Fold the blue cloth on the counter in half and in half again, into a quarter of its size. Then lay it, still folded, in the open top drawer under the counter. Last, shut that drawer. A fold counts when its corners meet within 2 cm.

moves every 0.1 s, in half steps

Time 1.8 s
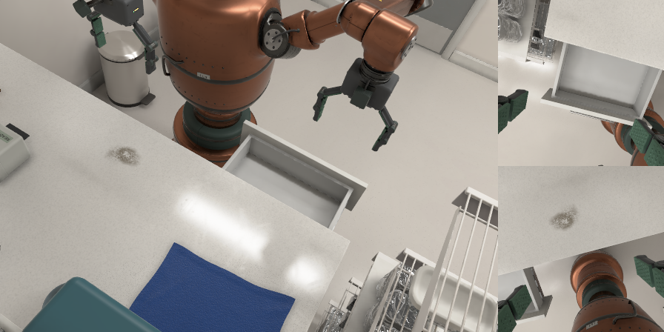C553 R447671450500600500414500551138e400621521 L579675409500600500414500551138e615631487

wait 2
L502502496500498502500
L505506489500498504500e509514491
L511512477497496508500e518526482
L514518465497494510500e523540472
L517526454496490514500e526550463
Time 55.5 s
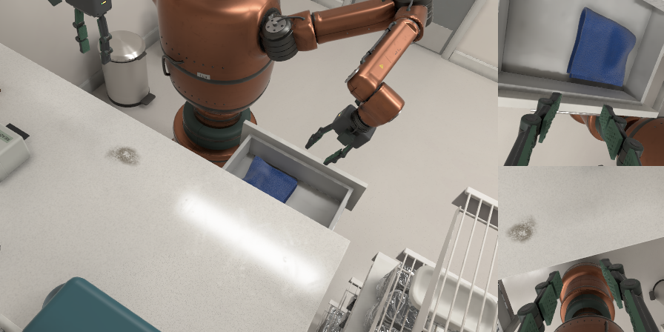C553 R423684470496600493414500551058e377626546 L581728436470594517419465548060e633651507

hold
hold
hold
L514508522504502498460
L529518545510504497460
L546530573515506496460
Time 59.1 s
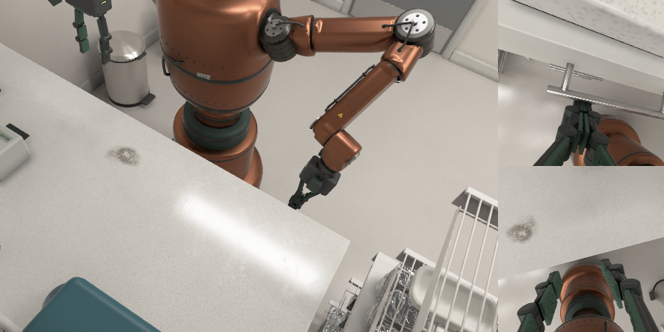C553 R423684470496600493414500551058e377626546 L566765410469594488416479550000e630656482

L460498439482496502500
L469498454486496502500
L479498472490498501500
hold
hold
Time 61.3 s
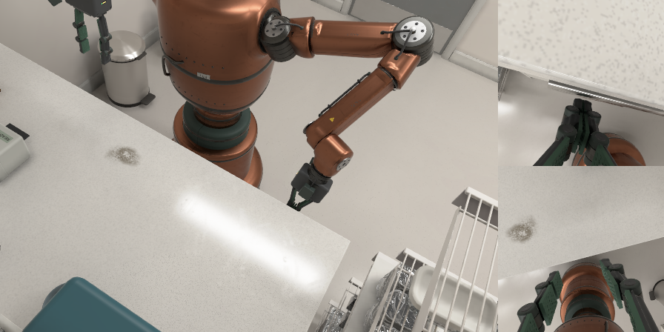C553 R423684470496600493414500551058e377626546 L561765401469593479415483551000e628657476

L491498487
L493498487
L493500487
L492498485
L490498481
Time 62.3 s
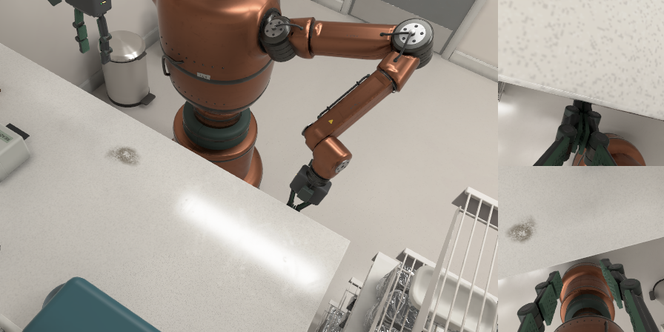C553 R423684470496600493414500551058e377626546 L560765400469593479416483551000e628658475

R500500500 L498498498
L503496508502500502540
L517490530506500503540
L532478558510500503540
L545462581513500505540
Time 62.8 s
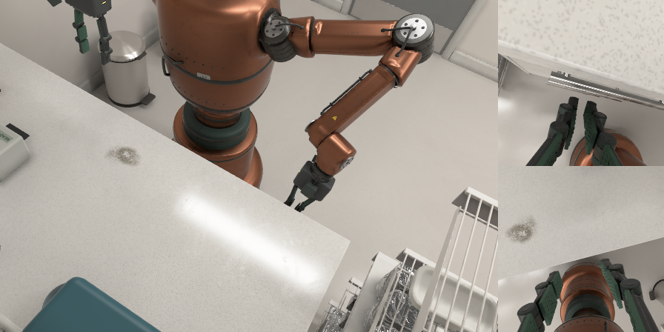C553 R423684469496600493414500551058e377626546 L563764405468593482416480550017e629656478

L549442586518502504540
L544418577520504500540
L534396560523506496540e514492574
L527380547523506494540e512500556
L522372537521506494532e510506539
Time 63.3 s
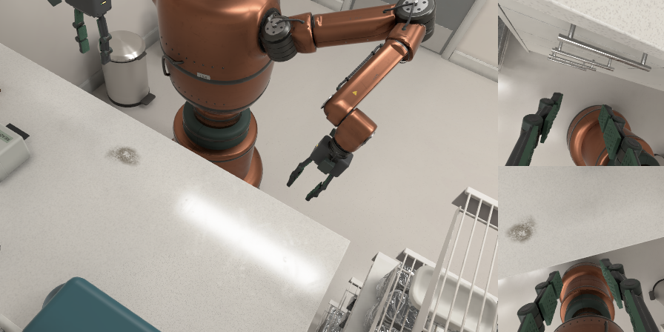C553 R423684470496600493414500551058e377627546 L571746418468595495416475549061e632652495

L519372532521506494500
L517378528519506494500
L514392524519506496500
L512414517515504496500
L507446511
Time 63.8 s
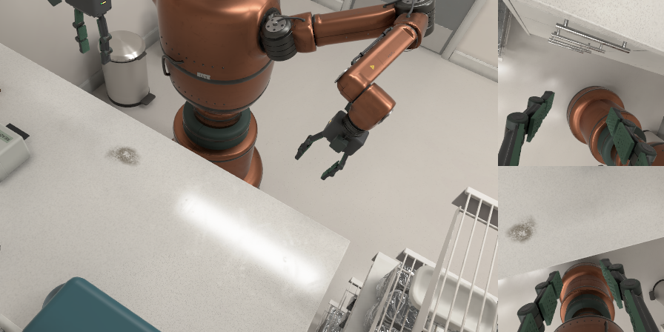C553 R423684470496600493414500551058e377626546 L575724423472596506417473549080e633652499

L503472506
hold
hold
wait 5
L498500500
hold
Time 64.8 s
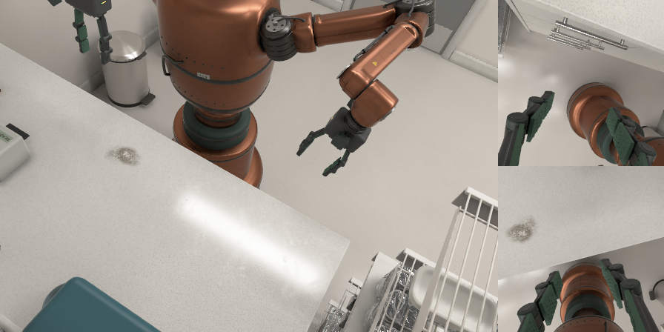C553 R423684470496600493414500551058e377626546 L575722423472596507417472549080e633652498

hold
hold
L500498500
hold
hold
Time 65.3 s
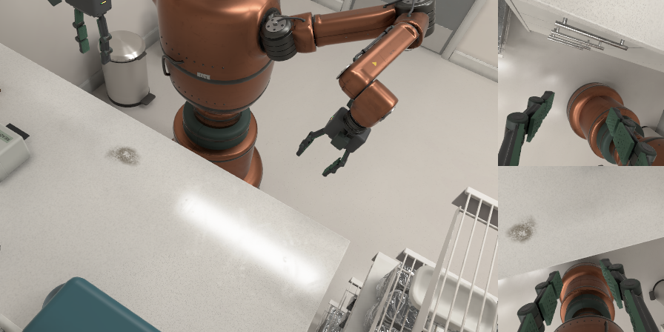C553 R423684470496600493414500551058e377626546 L575722423472596507417472549080e633652498

hold
hold
hold
hold
hold
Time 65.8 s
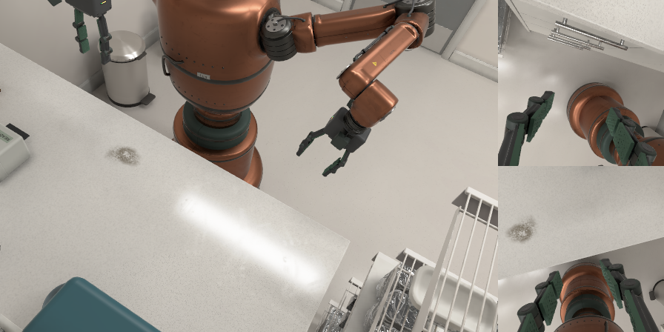C553 R423684470496600493414500551058e377626546 L575722423472596507417472549080e633652498

done
